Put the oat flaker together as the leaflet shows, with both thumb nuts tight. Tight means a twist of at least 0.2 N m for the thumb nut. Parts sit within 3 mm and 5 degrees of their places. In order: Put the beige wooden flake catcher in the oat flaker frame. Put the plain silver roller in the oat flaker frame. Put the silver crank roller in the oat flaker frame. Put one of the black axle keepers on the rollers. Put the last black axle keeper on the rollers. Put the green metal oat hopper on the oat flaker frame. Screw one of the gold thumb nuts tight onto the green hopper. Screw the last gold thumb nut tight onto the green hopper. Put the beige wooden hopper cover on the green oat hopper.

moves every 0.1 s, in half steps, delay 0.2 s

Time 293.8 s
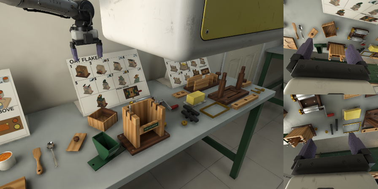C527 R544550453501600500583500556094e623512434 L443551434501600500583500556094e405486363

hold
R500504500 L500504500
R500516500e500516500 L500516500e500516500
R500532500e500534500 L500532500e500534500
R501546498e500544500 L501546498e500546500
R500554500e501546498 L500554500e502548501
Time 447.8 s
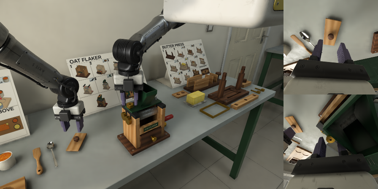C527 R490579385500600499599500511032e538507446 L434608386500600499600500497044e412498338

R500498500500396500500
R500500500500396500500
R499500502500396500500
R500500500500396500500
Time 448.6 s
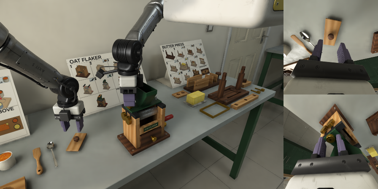C527 R490579385501600500489500599032e529492444 L434608386500600499600500497044e412498338

R498500499500466500500
R500500500500488500500
R502504501
R502510501
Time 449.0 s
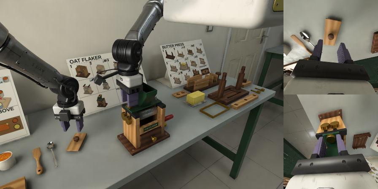C527 R490579385501600501444500583032e528491443 L434608386500600499600500497044e412498338

R500512500
R498510499
R500506500
R500502500
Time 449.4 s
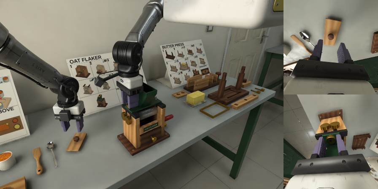C527 R490581385501600500444500583032e528492443 L434608386500600499600500497044e412498338

hold
R500500500500500500497
hold
hold
hold
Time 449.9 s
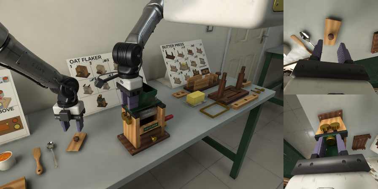C527 R490581385501600501444500583032e528492443 L434608386500600499600500497044e412498338

R500500500500500500497
hold
R500500500500500500497
hold
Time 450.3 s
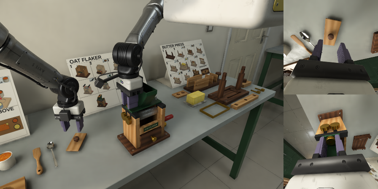C527 R490581385501600501444500583026e528492443 L434608386500600499600500497044e412498338

R500500500500500500497
hold
R500500500500500500497
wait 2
R500500500500508500500
R500502500500526500500
R500502500500548500500
R500502500500570500500
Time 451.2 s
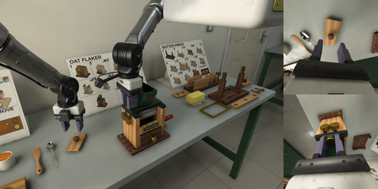C527 R490581385501600501448500586025e528493443 L434608386500600499600500497044e412498338

R500502500500584500500
R500502500500590500500
R500500500500590500500
R500500500500590500500
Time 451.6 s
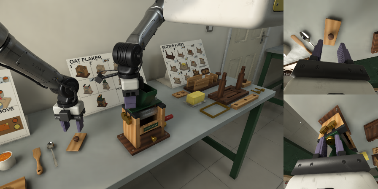C527 R490581385501600500499500600025e532498445 L434608386500600499600500497044e412498338

R500502500500590500500
R500502500500590500500
R500502500500590500500
R500502500500590500500
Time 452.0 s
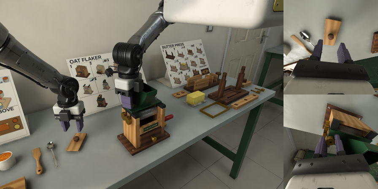C527 R490581385501600500562500578025e536505445 L434608385500600499600500497044e412498338

R500500500500590500500
R500500500500588500500
R500502500499588502500
R500502500499590502500
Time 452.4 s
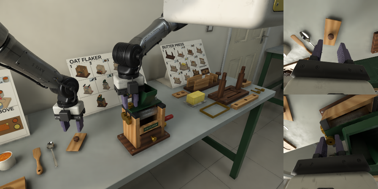C527 R490581385501600500597499522025e540513445 L434608385500600499600500497044e412498338

R500502500498590499500
R500502500498590499500
R500500500500588500500
R500500500500588500500
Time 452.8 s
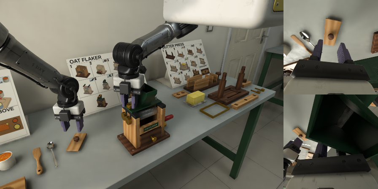C527 R490581384500600499590499457025e545520443 L434608386500600499600500497044e412498338

R500502500500590500500
R500502500500590500500
R502502501500588500500
R502500501500588500500
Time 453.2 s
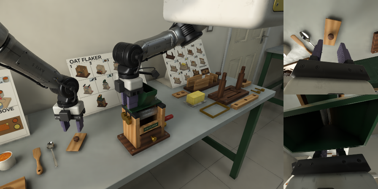C527 R490582385499600499543500410025e550528440 L434608386500600499600500497044e412498338

R500500500500590500500
R500502500500590500500
R500502500500590500500
R500502500500588500500
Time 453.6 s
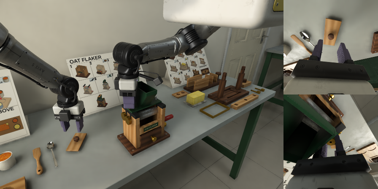C527 R490582385499600500478500402025e555536434 L434608386500600499600500497044e412498338

R500502500500580500500
R500500500500564500500
R500500500500542500500
R500500500500518500500
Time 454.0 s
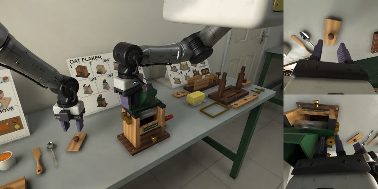C527 R490582385499600501429500429025e558542429 L434608385500600499600500497044e412498338

hold
hold
R500500500500500500507
hold
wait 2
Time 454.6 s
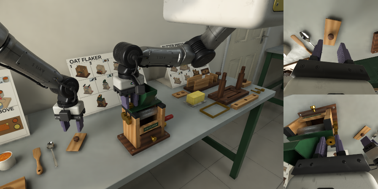C527 R490582385499600501417500444025e559544427 L434608386500600499600500497044e412498338

hold
hold
R500496500
R500490500e494492508
R500486500e490486515
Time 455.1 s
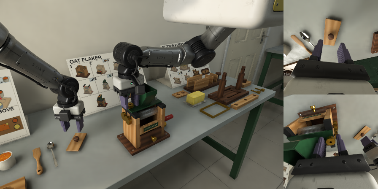C527 R490582385499600501417500444032e559544427 L434608386500600499600500497044e412498338

R500488500e492484516
R501492498500490500500e487476523
R500496500500468500500e478462536
R499500502500444500500
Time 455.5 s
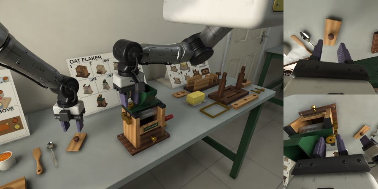C527 R490579385499600501417500443032e557540431 L434608386500600499600500497044e412498338

R500500500498418499500
R501498498498402499500
R499498502500398500500
R500500500500396500500
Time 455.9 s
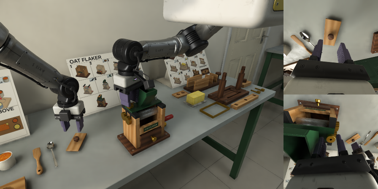C527 R490579385499600500454500411032e552531438 L434608385500600499600500497044e412498338

R500500500500396500500
R500500500500396500500
R500500500498396499500e481466514
R500500500498396499500
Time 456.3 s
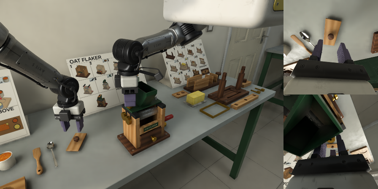C527 R490579385499600500530500405032e546521443 L434608386500600499600500497044e412498338

R500500500500396500500
R499498502500396500500
R500498500500396500500
R500500500500396500500
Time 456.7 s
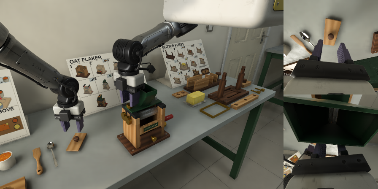C527 R490579385500600499589500454032e541513445 L434608386500600499600500497044e412498338

R500500500498396499500
R500500500498396499500
R500498500500396500500
R500500500500396500500
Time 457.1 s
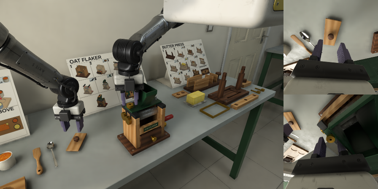C527 R490579385501600499595500530032e536504446 L434608386500600499600500497044e412498338

R500500500500396500500
R500500500500396500500
R500500500500396500500
R500500500500396500500
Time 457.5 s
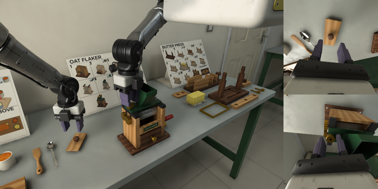C527 R490579385501600500547500588032e531496445 L434608386500600499600500497044e412498338

R500498500500396500500e495494497
R500498500500406500500
R501500498500426500500e495494497
R498500499500450500500
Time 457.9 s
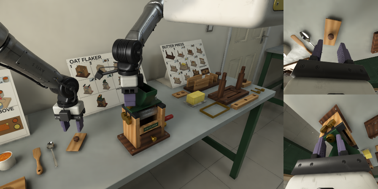C527 R490579385501600500471500596032e529492444 L434608386500600499600500497044e412498338

R500500500500478500500
R499502502
R500508500
R500512500
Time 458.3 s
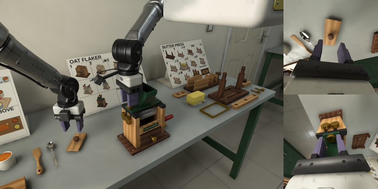C527 R490579385501600501444500583032e528491444 L434608386500600499600500497044e412498338

R502512501
R502510501
hold
hold
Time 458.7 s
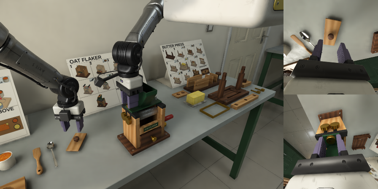C527 R490581385501600501444500583032e528493443 L434608386500600499600500497044e412498338

R498498499500500500497
hold
R500500500
hold
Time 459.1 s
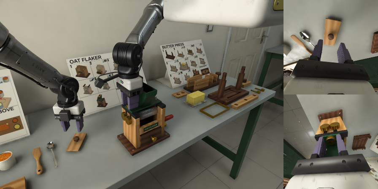C527 R490581385501600501444500583032e528493443 L434608386500600499600500497044e412498338

hold
R500500500500500500497
hold
R500500500500500500497
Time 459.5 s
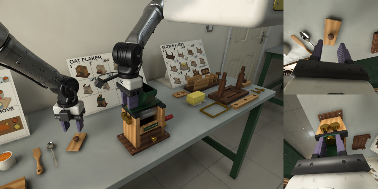C527 R490581385501600501444500583026e528493443 L434608386500600499600500497044e412498338

hold
R500500500500500500497
hold
R500500500500500500497
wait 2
R500500500500508500500
R500500500500526500500
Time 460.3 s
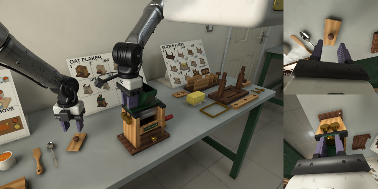C527 R490581385501600501444500583025e528493443 L434608386500600499600500497044e412498338

R500502500500548500500
R500502500500570500500
R500502500500584500500
R500502500500590500500
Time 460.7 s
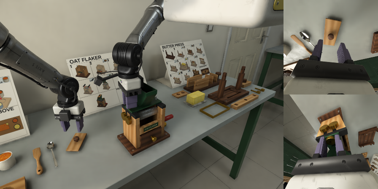C527 R490581385501600501467500595025e529495444 L434608386500600499600500497044e412498338

R500502500500590500500
R500502500500590500500
R500500500500590500500
R500500500500590500500
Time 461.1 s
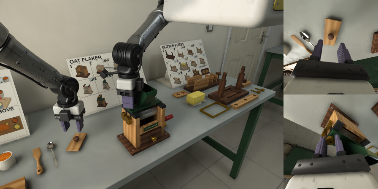C527 R490581385501600500533499595025e533501445 L434608386500600499600500497044e412498338

R500500500500590500500
R500502500499590502500
R500502500499588502500
R500502500500588500500
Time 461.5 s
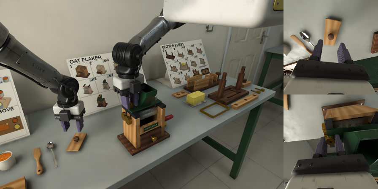C527 R490581385501600499589500546025e539510445 L434608385500600499600500497044e412498338

R500502500500590500500
R500502500500590500500
R500500500500590500500
R500500500500590500500
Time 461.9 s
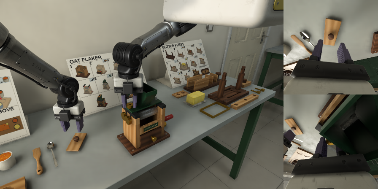C527 R490581385500600499598500481025e543517444 L434608386500600499600500497044e412498338

R500502500499588502497
R500502500499588502500
R500500500500496500500
hold
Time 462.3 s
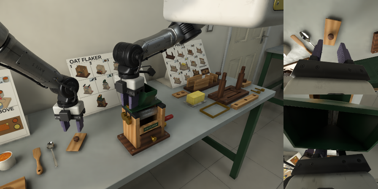C527 R490581385499600499571500430026e547523442 L434608386500600499600500497044e412498338

hold
hold
hold
R500500500500500500490
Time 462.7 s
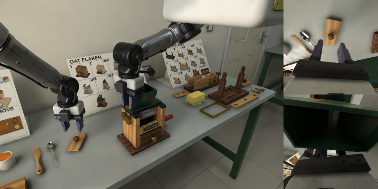C527 R490582385499600499578500437025e547523442 L434608386500600499600500497044e412498338

hold
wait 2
R500500500500504500500
R500500500500508500500
R500500500500510500500
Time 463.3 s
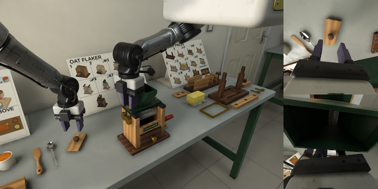C527 R490582385499600499578500437024e547523442 L434608386500600499600500497044e412498338

R500500500500510500500
R500500500500508500500
R500500500500506500500
hold
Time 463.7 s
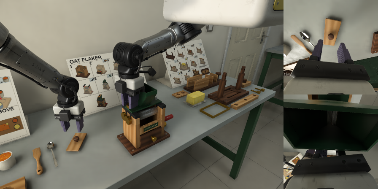C527 R490582385499600499574500433024e547523442 L434608386500600499600500497044e412498338

R500500500500504500500
R500500500500506500500
R500500500500506500500
hold
